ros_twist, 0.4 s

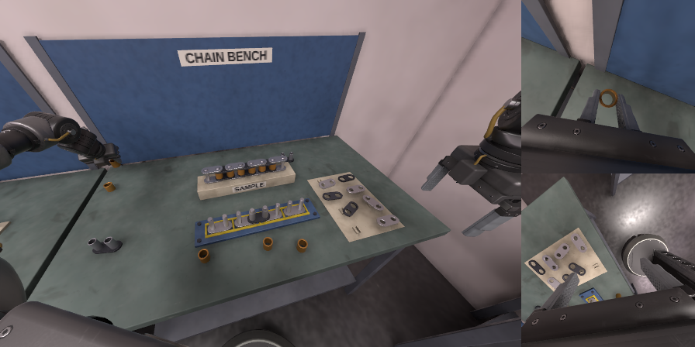R 448 -332 231, 0 0 -100, -98 -18 0, 110. L 589 760 78, 48 35 -80, 59 -81 0, 29. Base. Camera 133 17 531, 74 15 -66, 20 -98 0

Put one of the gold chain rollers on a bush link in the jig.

right_twist: {linear: {x: 0.000, y: 0.000, z: 0.000}, angular: {x: 0.00, y: 0.00, z: 0.00}}
right_gripper: {position: 0.110}
left_twist: {linear: {x: -0.051, y: -0.161, z: 0.075}, angular: {x: -0.03, y: 0.04, z: -0.07}}
left_gripper: {position: 0.000}
cmd_vel: {linear: {x: 0.000, y: 0.000}, angular: {z: 0.000}}
